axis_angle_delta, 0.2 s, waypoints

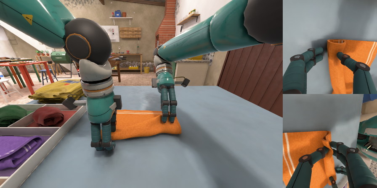R 464 -82 51, -65 0 -76, -76 1 65, 1, tips 0 -10 146, 12 8 148, -12 8 148. L 416 89 23, 12 0 -99, 99 -1 12, 35, tips 0 27 146, 12 -26 146, -12 -26 146. Base. Head 0 24. Camera 200 1 250, 91 0 -41, 0 -100 0

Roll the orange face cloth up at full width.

right position: 1.0 0.0 -0.6; rotation: -0.05 -1.00 0.01 4.1; gripper: 0.0; thumb: 0.0 1.1 -0.4; index: 0.0 -1.1 -0.5; middle: 0.0 -1.0 -0.4
left position: 0.0 -0.1 0.0; gripper: 3.5; thumb: 0.0 0.1 0.0; index: 0.0 0.0 0.0; middle: 0.0 0.0 0.0
base: 0.0 0.0 0.0
